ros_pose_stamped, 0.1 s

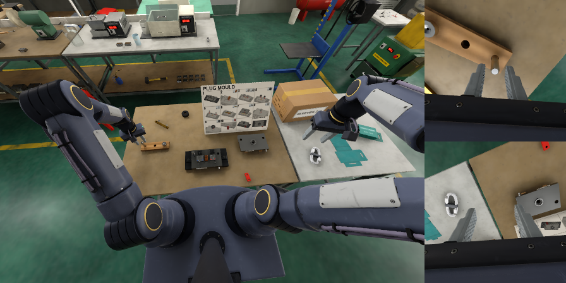R 290 -427 318, 0 0 -100, 27 96 0, 58. L 486 369 77, 0 0 -100, -38 92 0, 30. Base. Camera 39 -6 786, 50 -4 -86, -9 -100 0
right_pose: {position: {x: 0.2904, y: -0.4267, z: 0.3181}, orientation: {x: -0.136, y: -0.991, z: 0.000, w: 0.001}}
right_gripper: {position: 0.0578}
left_pose: {position: {x: 0.4860, y: 0.3690, z: 0.0772}, orientation: {x: 0.194, y: -0.981, z: 0.000, w: 0.000}}
left_gripper: {position: 0.0298}
base: {forward: 0.0000, left: 0.0000, turn_left: 0.000}

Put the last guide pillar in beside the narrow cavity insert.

right_pose: {position: {x: 0.2901, y: -0.4266, z: 0.3183}, orientation: {x: -0.136, y: -0.991, z: 0.000, w: 0.001}}
left_pose: {position: {x: 0.4858, y: 0.3695, z: 0.0617}, orientation: {x: 0.194, y: -0.981, z: 0.000, w: 0.000}}
